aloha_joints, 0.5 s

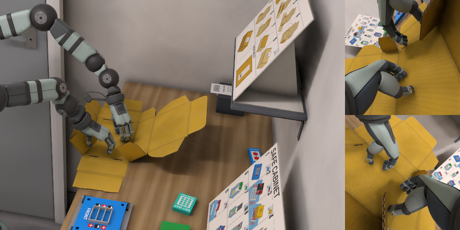R joints 104 -2 66 71 52 12 -14, 595 72 817, -1 17 -98, 100 4 0, 52, tips 14 6 105, 18 71 105, 3 70 105, -10 71 102. L joints 116 16 15 71 -9 -23 -60, 640 178 796, 6 9 -99, -63 78 3, 29, tips 13 -18 104, 18 -60 105, 4 -61 105, -10 -61 102. Torso joints 614. Base. Camera 898 -1205 1812, -5 84 -54, 99 13 10
[2.023, 0.279, 0.258, 1.240, -0.153, -0.408, -1.048, 0.36, 0.013, -0.018, 0.104, 0.018, -0.060, 0.105, 0.004, -0.061, 0.105, -0.010, -0.061, 0.102, 1.823, -0.029, 1.151, 1.247, 0.900, 0.203, -0.242, 0.64, 0.014, 0.006, 0.105, 0.018, 0.071, 0.105, 0.003, 0.070, 0.105, -0.010, 0.071, 0.102, 0.614, 0.000, 0.000, 0.000]

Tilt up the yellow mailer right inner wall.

[2.004, 0.270, 0.253, 1.229, -0.142, -0.410, -1.047, 0.41, 0.013, -0.018, 0.104, 0.019, -0.067, 0.106, 0.004, -0.061, 0.105, -0.010, -0.061, 0.102, 1.848, 0.111, 1.119, 1.350, 0.852, 0.201, -0.286, 0.62, 0.013, 0.008, 0.104, 0.017, 0.071, 0.105, 0.003, 0.071, 0.105, -0.010, 0.071, 0.102, 0.614, 0.000, 0.000, 0.000]
